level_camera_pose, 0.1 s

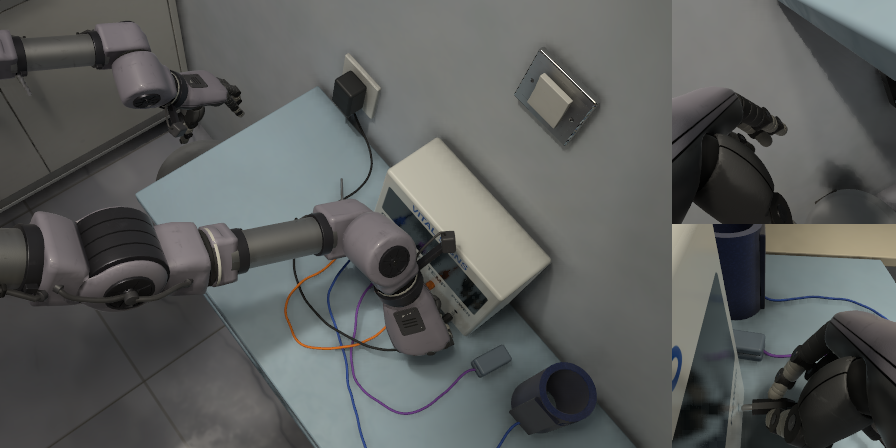R 241 981 285, 37 88 28, 28 19 -94, 0, tips 14 37 124, 21 57 125, 5 45 63, -12 43 56, -28 40 51. L -136 1122 703, 0 100 0, -79 0 -61, 96, tips 15 12 123, 26 -105 124, 5 -106 125, -16 -106 122, -40 -102 103. Camera 1855, 8 91 41, 100 -9 0
R560745321537588528528519406000t500500500i500500500m500500500r500500500l500500500 L466780426500600500421500439096t500500500i500500500m500500500r500500500l500500500

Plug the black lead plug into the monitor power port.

R560745322537588528527519406000t507527488i498474487
